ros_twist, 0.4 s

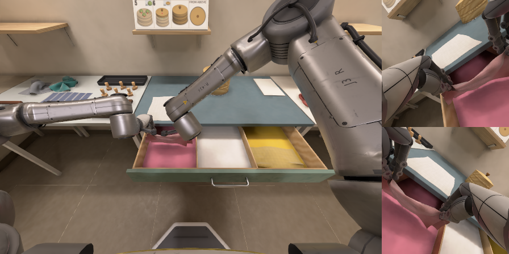R 565 31 821, 17 0 -99, 99 4 17, 0, tips 17 42 136, 24 56 136, 8 57 136, -11 52 132. L 567 202 821, 17 0 -99, -99 0 -17, 0, tips 18 -46 135, 28 -55 136, 6 -57 136, -11 -51 132. Base. Head 0 46. Camera 136 2 1305, 69 0 -72, 0 -100 0

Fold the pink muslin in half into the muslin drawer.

right_twist: {linear: {x: 0.022, y: -0.003, z: 0.020}, angular: {x: 0.00, y: -0.03, z: 0.00}}
right_gripper: {position: 0.000}
right_thumb: {thumb_x: 0.000, thumb_y: 0.000, thumb_z: 0.000}
right_index: {index_x: 0.000, index_y: 0.000, index_z: 0.000}
right_middle: {middle_x: 0.000, middle_y: 0.000, middle_z: 0.000}
right_ring: {ring_x: 0.000, ring_y: 0.000, ring_z: 0.000}
left_twist: {linear: {x: 0.022, y: 0.001, z: 0.021}, angular: {x: 0.00, y: -0.03, z: 0.00}}
left_gripper: {position: 0.000}
left_thumb: {thumb_x: 0.000, thumb_y: 0.000, thumb_z: 0.000}
left_index: {index_x: 0.000, index_y: 0.000, index_z: 0.000}
left_middle: {middle_x: 0.000, middle_y: 0.000, middle_z: 0.000}
left_ring: {ring_x: 0.000, ring_y: 0.000, ring_z: 0.000}
cmd_vel: {linear: {x: 0.000, y: 0.000}, angular: {z: 0.000}}
head: {pan: 0.00, tilt: 0.00}
